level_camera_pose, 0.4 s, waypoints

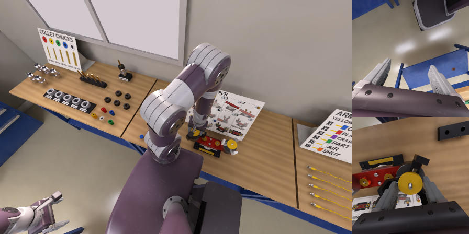R 118 713 305, 0 100 0, -93 0 36, 60. L -497 684 -87, 0 100 0, 60 0 -80, 89. Base. Head -69 61. Camera 866, 0 87 49, 100 0 0
R530678326500600500407500536060 L376671228500600500560500420089 B500500500 E500500

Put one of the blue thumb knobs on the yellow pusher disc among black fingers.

R526669329500600500405500530047
